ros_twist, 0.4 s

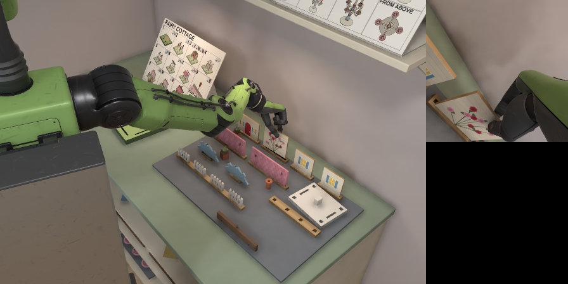R 320 -745 933, -50 -16 -85, 32 -95 0, 0, tips 15 38 124, 16 54 126, 6 45 63, -10 42 56. Base. Camera -663 -89 1859, 71 -29 -64, -37 -93 1

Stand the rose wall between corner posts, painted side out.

twist: {linear: {x: 0.006, y: 0.002, z: 0.051}, angular: {x: -0.02, y: 0.07, z: -0.03}}
gripper: {position: 0.000}
thumb: {thumb_x: 0.000, thumb_y: 0.000, thumb_z: 0.000}
index: {index_x: 0.000, index_y: 0.000, index_z: 0.000}
middle: {middle_x: 0.000, middle_y: 0.000, middle_z: 0.000}
ring: {ring_x: 0.000, ring_y: 0.000, ring_z: 0.000}
cmd_vel: {linear: {x: 0.000, y: 0.000}, angular: {z: 0.000}}
